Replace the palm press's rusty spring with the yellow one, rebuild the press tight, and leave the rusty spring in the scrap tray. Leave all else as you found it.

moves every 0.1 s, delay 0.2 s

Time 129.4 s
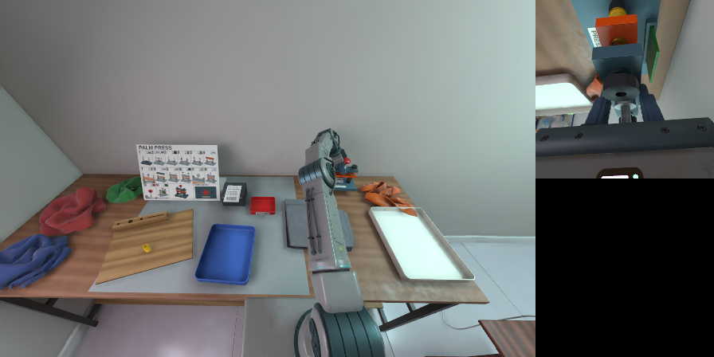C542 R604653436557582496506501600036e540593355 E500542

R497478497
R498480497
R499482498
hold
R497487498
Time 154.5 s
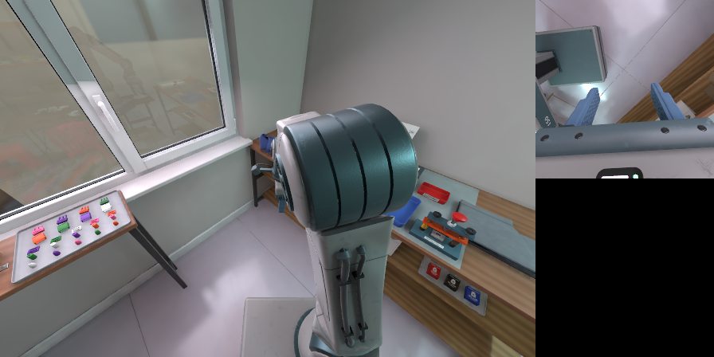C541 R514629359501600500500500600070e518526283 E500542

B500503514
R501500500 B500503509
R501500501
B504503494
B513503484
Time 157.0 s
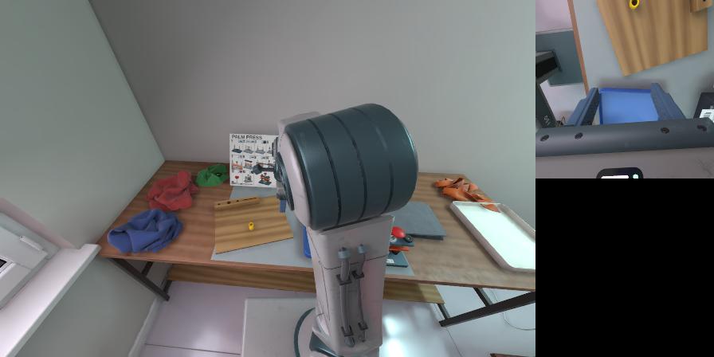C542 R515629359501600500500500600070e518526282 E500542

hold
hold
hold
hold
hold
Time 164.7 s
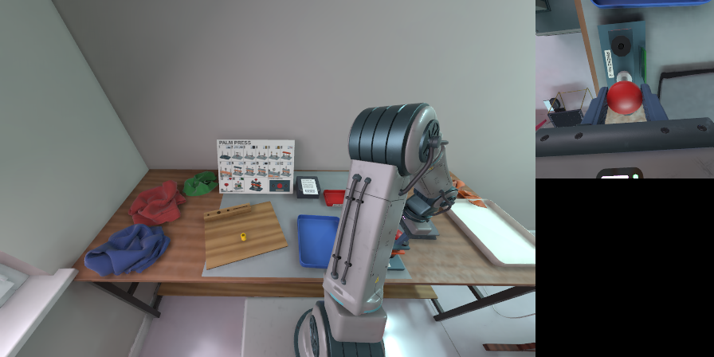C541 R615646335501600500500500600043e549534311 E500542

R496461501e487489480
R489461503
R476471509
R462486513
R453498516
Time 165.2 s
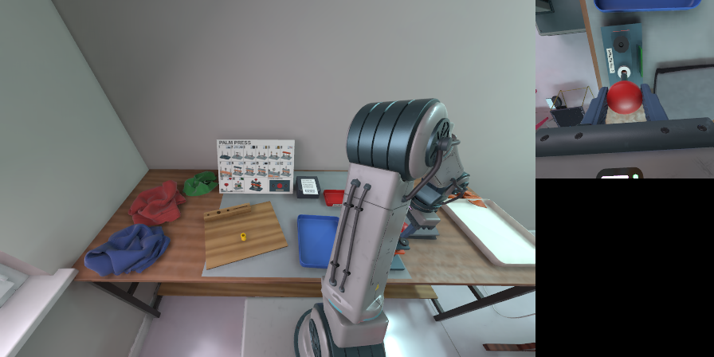C541 R614633336501600500500500600043e544530304 E500542

R449502517
R449503517
R448503516
R448503516
R449503516500500501500e487498490
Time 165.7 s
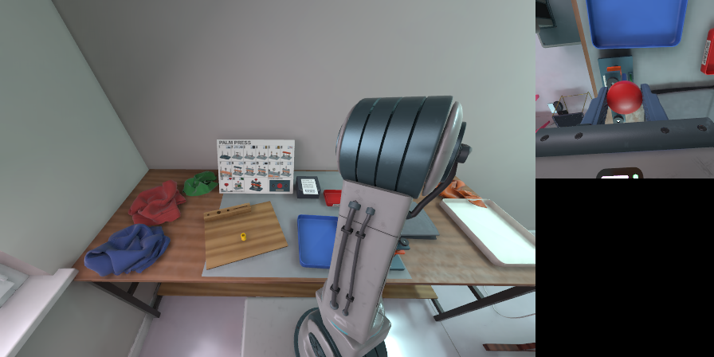C541 R591630344501600500500500600043e536526292 E500542

R449502518
R449502519
R449501518
R450500517
R450500516
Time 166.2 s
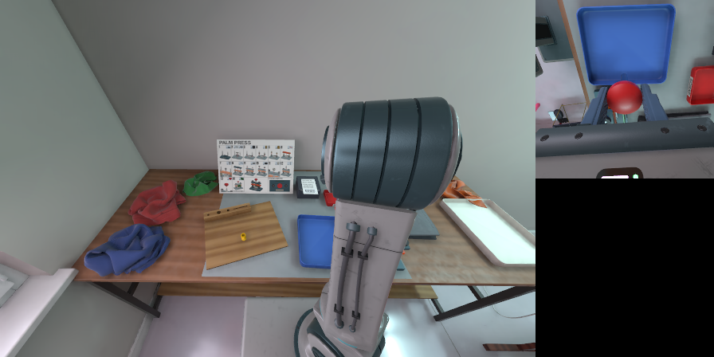C541 R565631352501600500501500600043e529525287 E500542

R449501516
R449501517
R450501517e474507507
R450501517
R449502517
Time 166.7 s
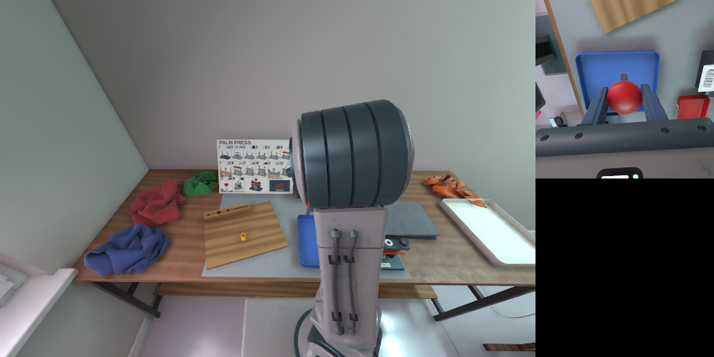C541 R539632361501600500501500600043e520526288 E500542

R448502518
R449502519
R449502519
R449502518
R449502517
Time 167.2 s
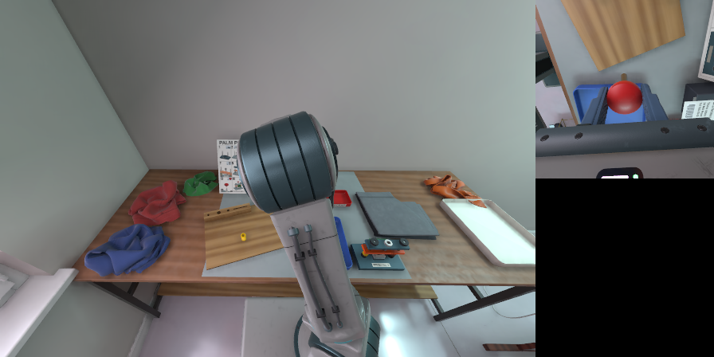C541 R513633369501600499500501600043e507532292 E500542

R450502516
R450501516e473520508
R449501517
R448501518
R448502519
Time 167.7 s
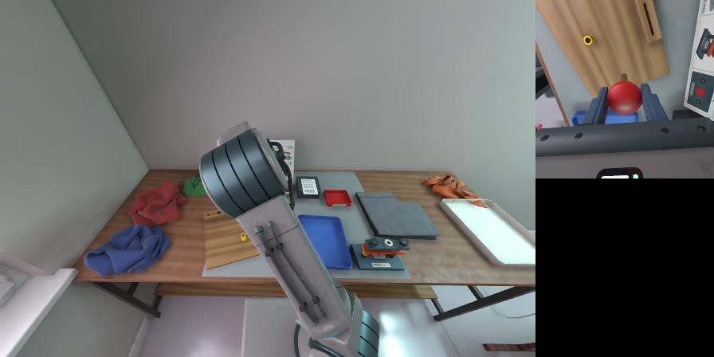C541 R487634378501600499501501600043e493541297 E500542

R449503518
R451505516
R460514513
R472525509
R486539505
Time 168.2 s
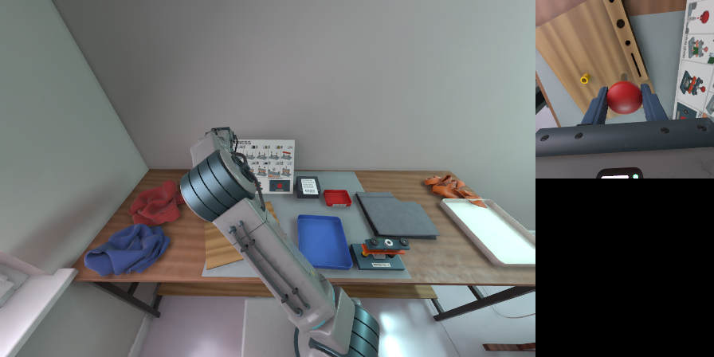C541 R461635386501600499501501600043e482553304 E500542

R496546501
R501541500
R501527500
R501513500
hold
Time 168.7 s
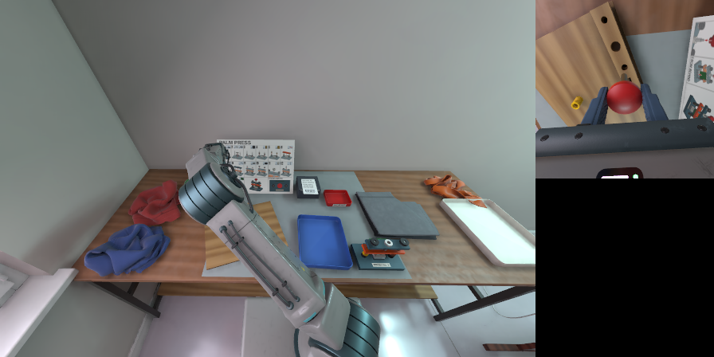C541 R453653389500600500500500600043e476564310 E500542

hold
hold
R500502500
R499504500
R499507499
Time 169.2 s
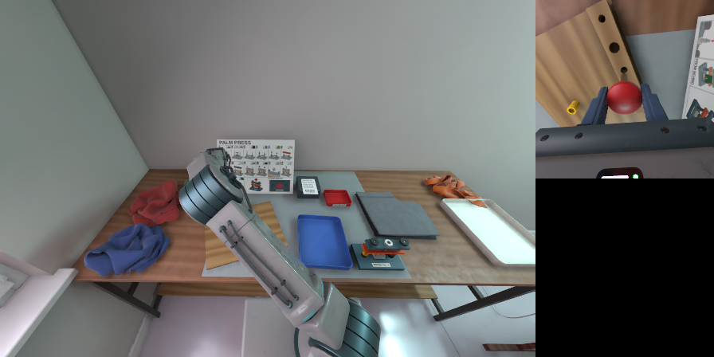C541 R453657389500600500500500600043e475565310 E500542

R499508499
R499510500e495507500
R499509501
R499507501
R500504500
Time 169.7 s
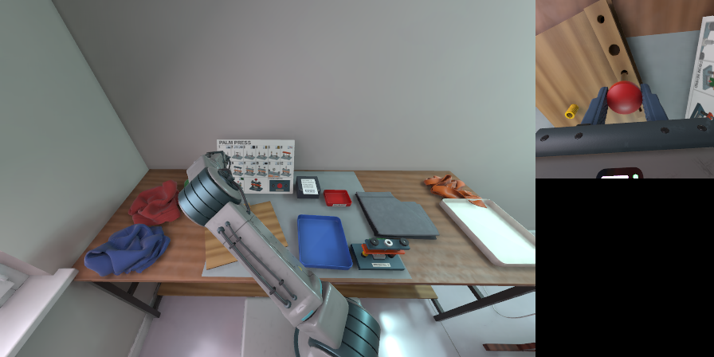C541 R453661389500600500501500600043e474567311 E500542

R500502500
hold
hold
hold
R501502500
R501504500
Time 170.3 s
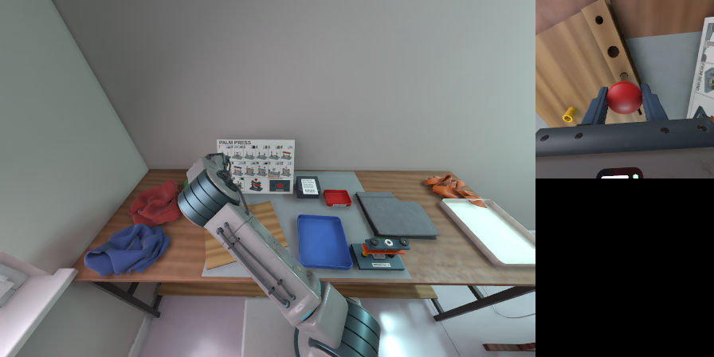C541 R452663389500600500500500600043e473568311 E500542

R501507500
R500508500
R500509499
R500509499
R501507500
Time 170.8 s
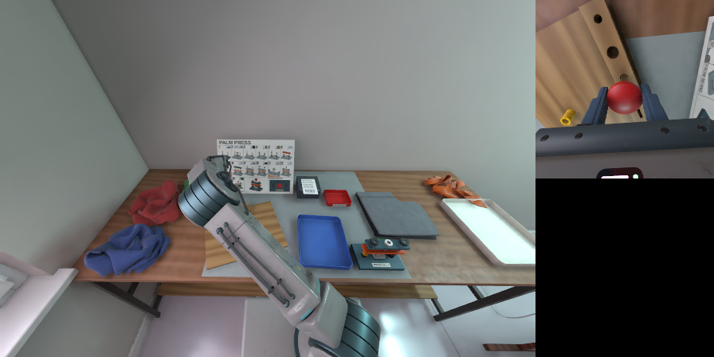C541 R453666389500600500500500600043e473569312 E500542

R501505500
hold
hold
hold
R500500500500500500516
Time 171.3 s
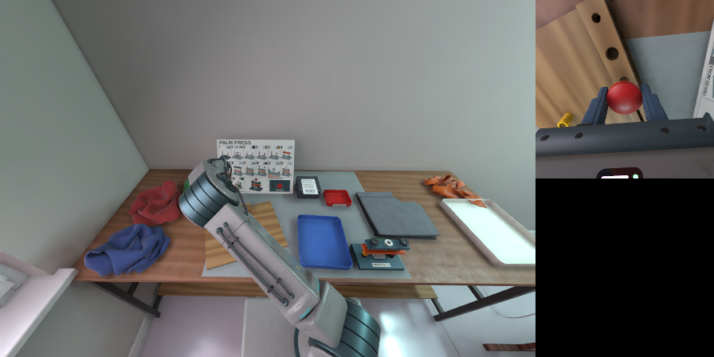C541 R453669389500600500500500600043e472571312 E500542

hold
hold
hold
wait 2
R501486500
R501472500
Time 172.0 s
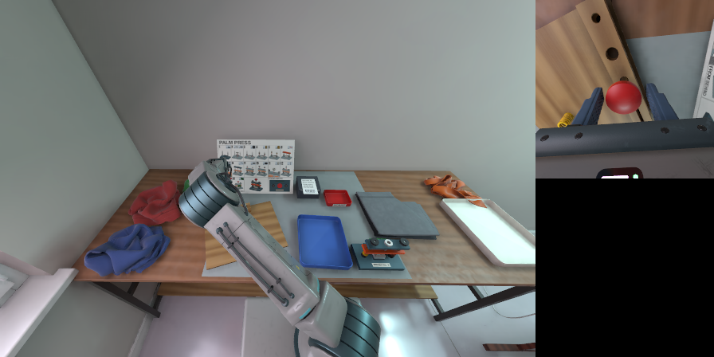C541 R453669389500600500500500600059e472571312 E500542

R506462498500502500500
R513463495500505500500
R526474490500511500500
R537486485500517500500
R545495483500520500500e509479484
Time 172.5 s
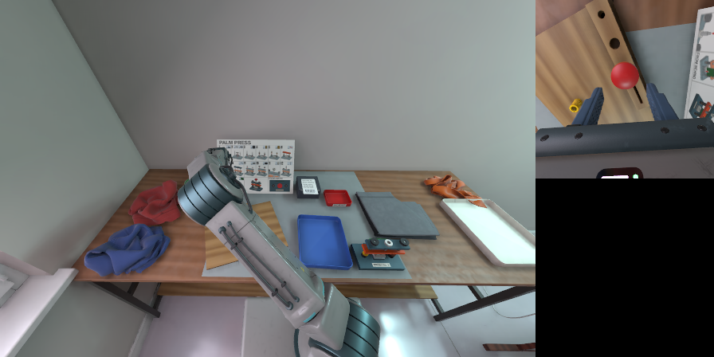C541 R456654388500600500505500600059e476563309 E500542

R548497482500520500500
R548498482500520499500
R549499483499520499500
R547499483499520500500
R547499484500520500500
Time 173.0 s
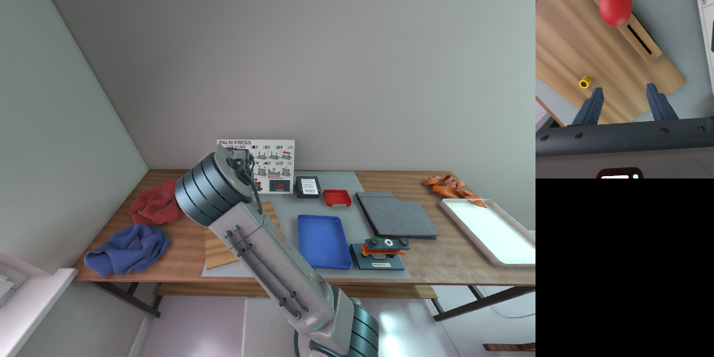C541 R479652379500600500539500592059e481552302 E500542

R547498483500520499500
R547499483500520499500e509490495
R547498483500520500500
R548498482500520500500
R548497482499520500500
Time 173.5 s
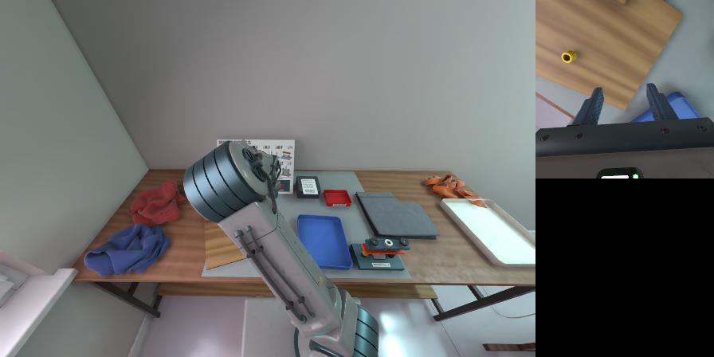C541 R503652371500600500569500573059e488545299 E500542

R547497482499520499500
R547496482500520499500
R548497482500520499500
R549497483500520500500
R548497483500520500500
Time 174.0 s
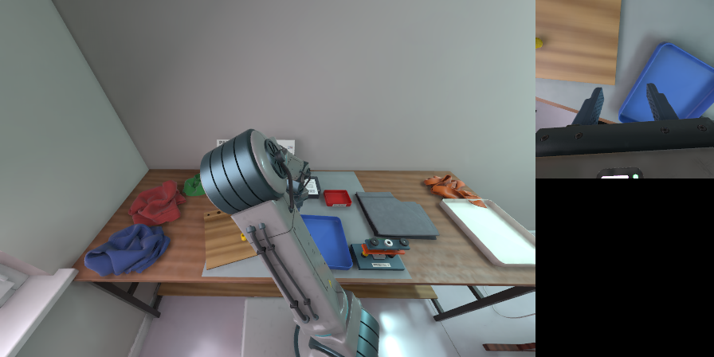C541 R528650362500600500590500544059e495540298 E500542

R547497482500521500500e510498507
R546497482500521500500
R545498483499520499500
R546498484499520499500
R547499484500520500500
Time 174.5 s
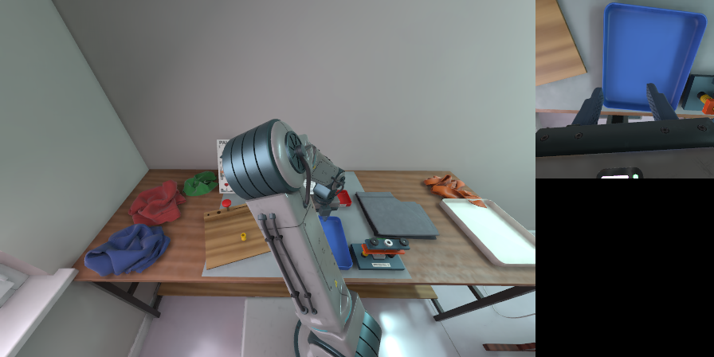C541 R552649353499600500600501509059e502538301 E500542

R548499483500520500500
R549499482500520500500
R548499481500520499500
R547499481500520499500
R546497481499520500500
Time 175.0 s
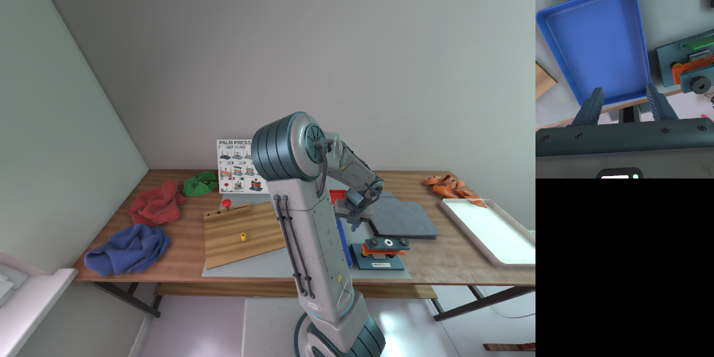C541 R576648345499600500597501474059e511539310 E500542

R547496482500520500500
R546497483500519500500
R532504488500513499500
R516511495500506499500
R504510499
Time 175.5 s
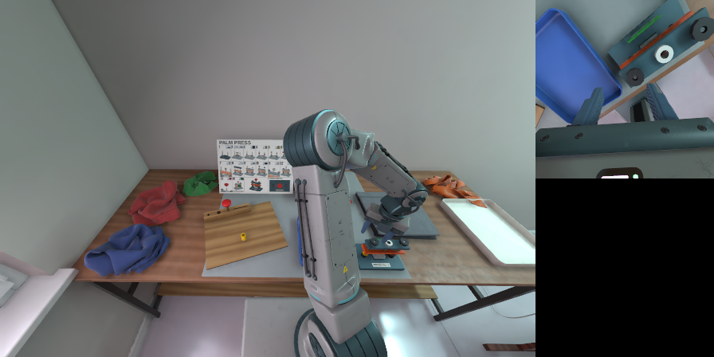C541 R599647336499600500582501443059e524542321 E500542

R501504500500500500500
R500500500
hold
R499500500500500500482
R500502500
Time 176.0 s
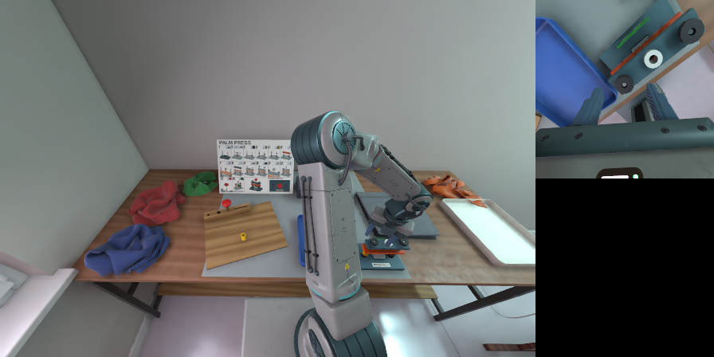C541 R602650335500600500581500441059e528544324 E500542

R501505501
R502509501
R502511500
R501512500
R500512500
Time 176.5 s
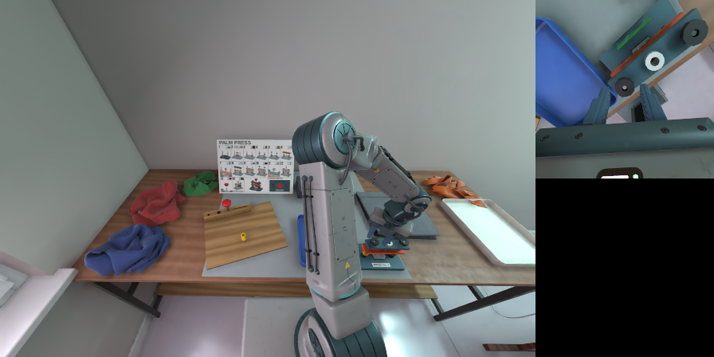C541 R602652335500600500580500441041e529544325 E500542

R500510500
R501507500
hold
hold
hold
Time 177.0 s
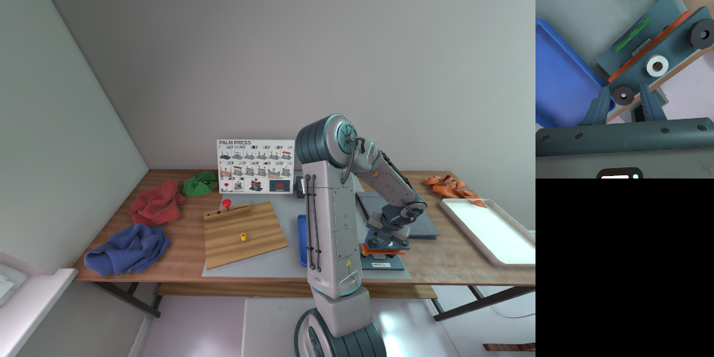C541 R602657335500600500580500441041e531546328 E500542

R500500500500500500460
hold
hold
hold
hold
hold
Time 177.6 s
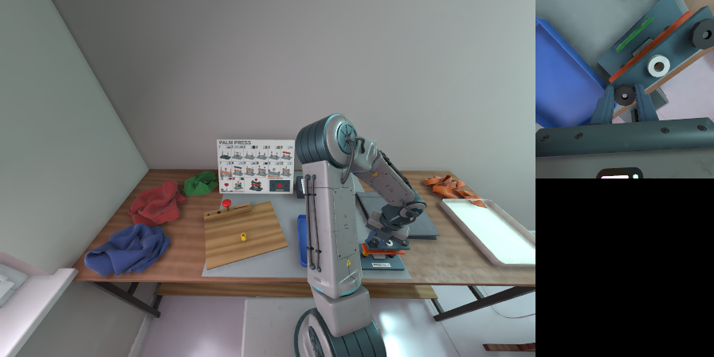C541 R602657335499600500581500441028e531547328 E500542

R500500500500494500500
R500500500500488500500
R500500500500479500500
R501500500500474500500
R501500500500471500500
R501500500500470500500
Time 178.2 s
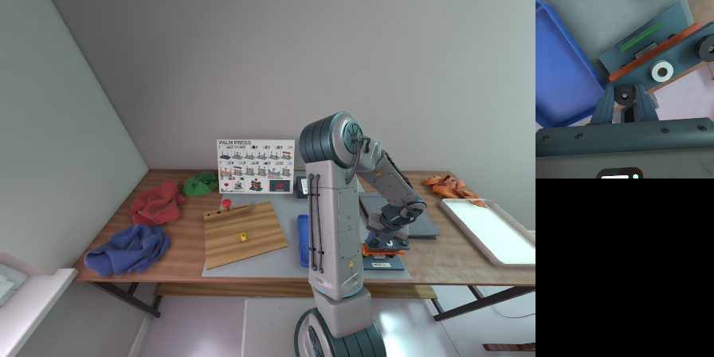C541 R602657335499600500591501458028e533545326 E500542

R501500500500470500500
R501500500500470500500
R501500500500470500500
R501500500500472500500
R501500500500482500500
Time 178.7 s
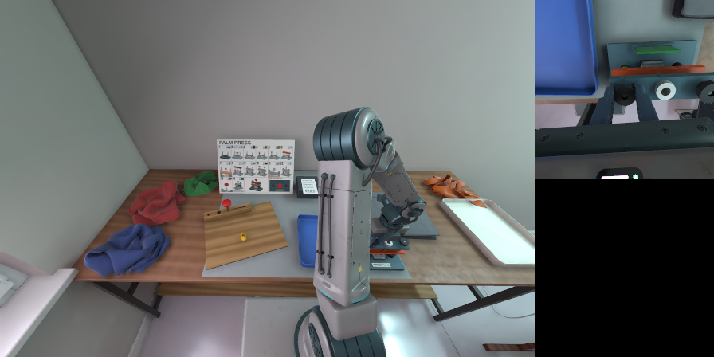C541 R602657336500600500600501510028e538540321 E500542

hold
hold
hold
R501501500500489500500
R501501500500475500500
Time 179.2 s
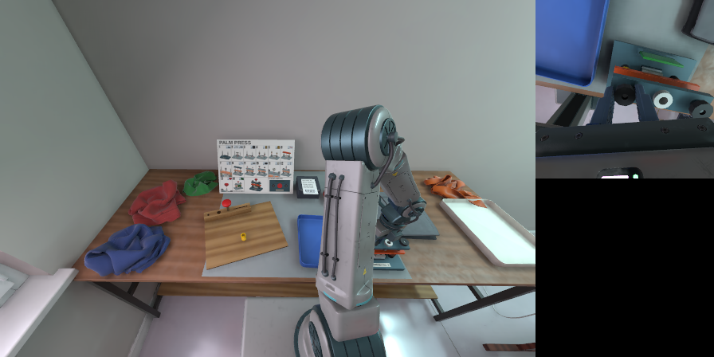C541 R602657336500600500595501531028e540538318 E500542

R501501500500460500500
R501501500500450500500
R501501499500444500500e514492485
R501501499500442500500
R501500499500442500500
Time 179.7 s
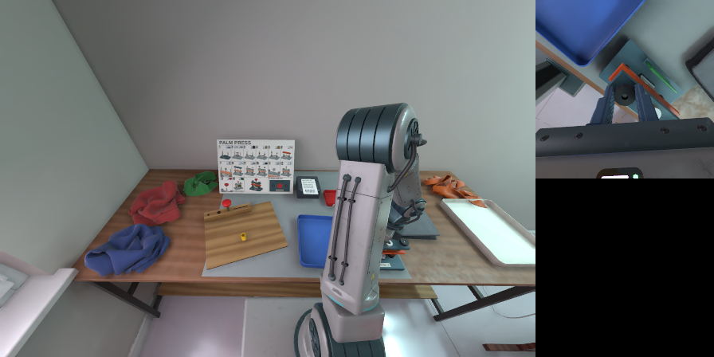C541 R602657336500600499561501579028e545535314 E500542

R501500500500442500500
R501500500500442500500
R501500500500442500500
R501500500500443500500
R501500500500442500500
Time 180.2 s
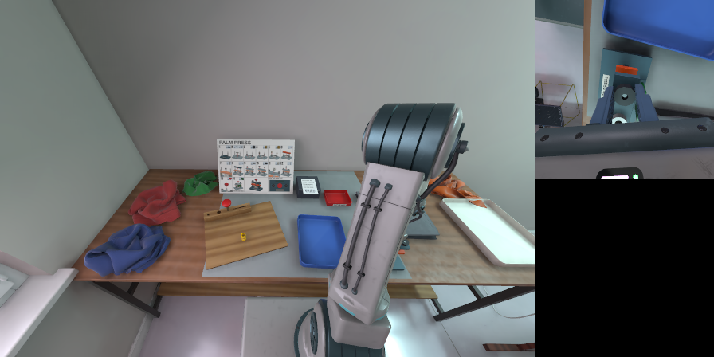C541 R602657335501600500464501593028e552532306 E500542

R501500500500442500500
R501500500500442500500
R501500500500443500500
R501500500500442500500
R501500501500442500500
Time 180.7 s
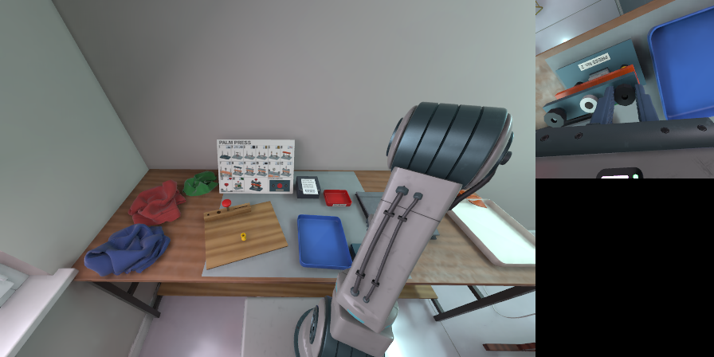C541 R602657335501600500402501519028e558530301 E500542

R501500501500442500500
R501500501500443500500
R501500501500444500500
R501500500500453500500
R500500500500465500500e503500499
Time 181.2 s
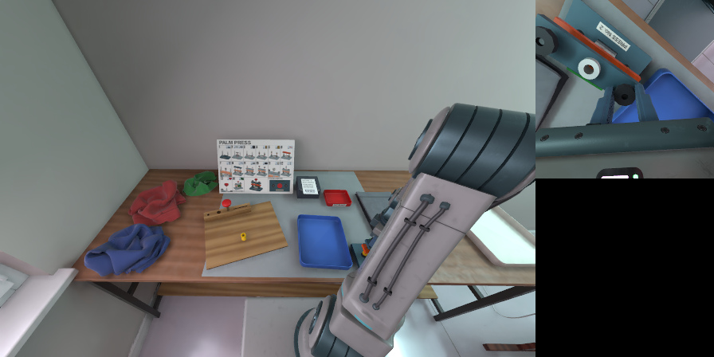C541 R602657335500600501432501427028e563530296 E500542

R500500500500481500500
hold
hold
hold
R500500500500488500500
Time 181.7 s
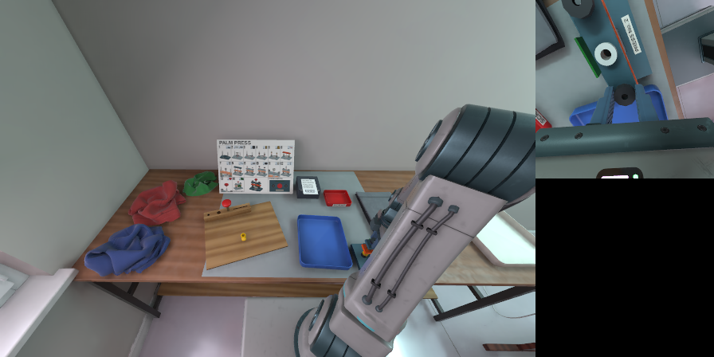C541 R602657335500600501468501405028e564530295 E500542

R500500500500477500500
R501500500500471500500
R501500500500470500500
R500500500500470500500
R500500500499472500500
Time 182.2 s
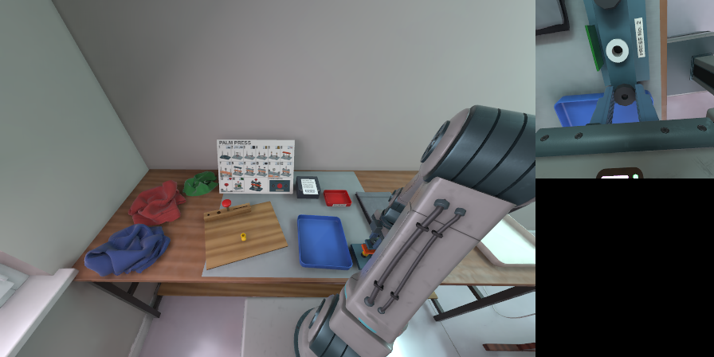C541 R602657335500600501499501400028e566530294 E500542

R500500500499482500500
hold
hold
hold
R500500500500500500514
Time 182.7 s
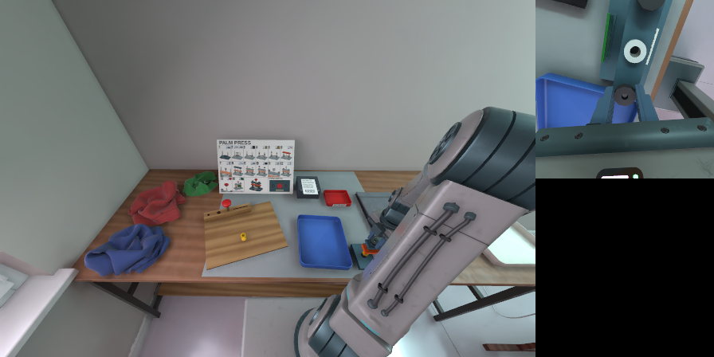C541 R602657335500600500530501405028e567530292 E500542

R500500500500500500509
hold
hold
hold
hold
R500500500500512500500
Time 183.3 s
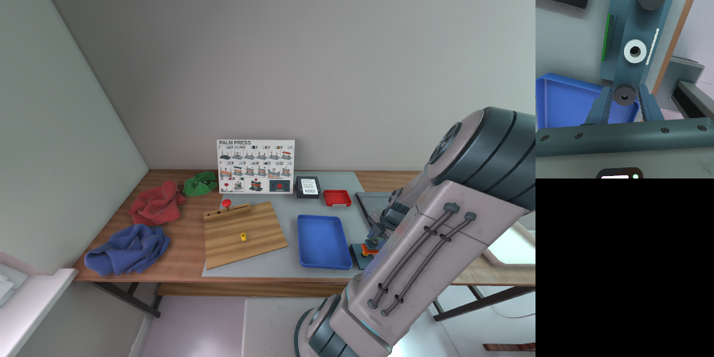C541 R602657335500600500530501405037e567530292 E500542

R500500500500525500500
R500500500500539500500
R500500500500549500500
R500500500500555500500
R500500500499555500500
